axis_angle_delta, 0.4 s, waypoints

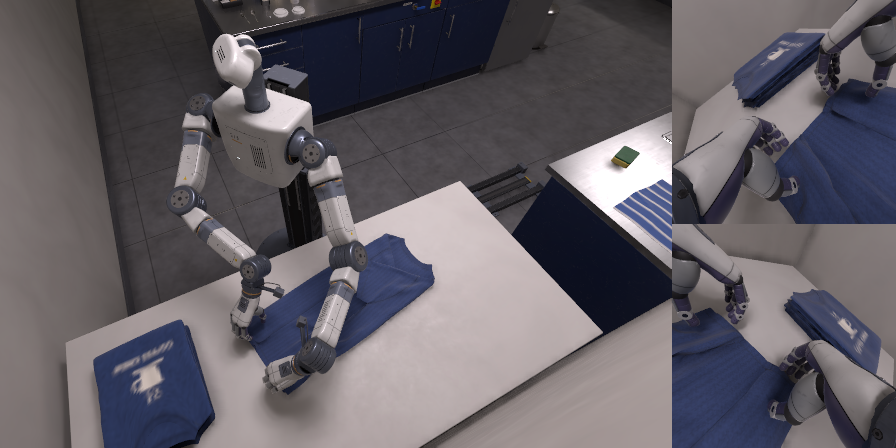R 548 250 48, 2 17 -98, 99 -12 0, 48, tips 15 15 124, 21 78 126, 4 78 125, -12 79 122, -28 80 109. L 617 398 46, -10 -10 -99, -71 71 0, 48, tips 15 -16 124, 21 -78 125, 4 -78 126, -13 -78 121, -28 -80 109. Base. Camera 790 669 1183, -52 -27 -81, -47 88 0

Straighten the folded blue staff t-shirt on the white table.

right position: 0.0 0.2 -2.4; rotation: 0.00 0.00 1.00 0.5; gripper: 4.8; thumb: 0.0 0.0 0.0; index: 0.0 -0.1 0.0; middle: 0.0 -0.1 0.0; ring: 0.0 0.0 0.0
left position: -0.2 0.1 -2.2; rotation: 0.37 -0.92 0.13 0.1; gripper: 4.8; thumb: 0.0 0.0 0.0; index: 0.0 0.0 0.0; middle: 0.0 0.0 0.0; ring: 0.0 0.0 0.0; little: 0.0 0.0 0.0
base: 0.0 0.0 0.0
